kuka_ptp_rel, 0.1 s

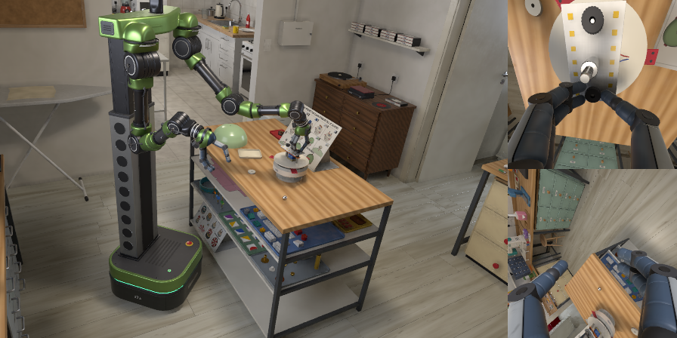R joints 27 -10 141 26 -55 154, 505 -362 325, 62 -12 -78, -78 -1 -62, 72, tips 0 -45 145, 12 44 147, -12 44 147. L joints -2 41 61 -26 -78 -132, 735 234 185, -6 -6 -100, 70 71 -8, 21, tips 0 21 145, 12 -17 146, -12 -17 146. Torso joints 717. Base. Camera 1009 -1755 1093, -22 86 -47, 95 29 9

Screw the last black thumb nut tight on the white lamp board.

R: GRIP(72.7)
L: PTP_REL {A1 -0.11, A2 2.80, A3 -5.22, A4 -1.14, A5 -5.11, A6 11.37}
L: GRIP(21.4)
